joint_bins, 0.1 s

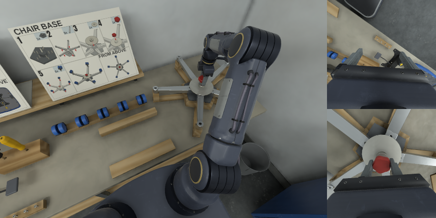R joints 25 36 -8 72 -15 62 -90, 492 -491 915, 0 -1 -100, -91 42 0, 47. L joints -21 -26 -36 110 -35 87 16, 228 423 1083, 0 0 -100, -48 88 0, 110. Torso joints 505. Base. Camera 37 -31 1508, 51 -24 -82, -43 -90 0

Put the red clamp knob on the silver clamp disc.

129 130 128 128 129 126 128 86 128 128 128 128 128 128 128 255 128 128 128 128
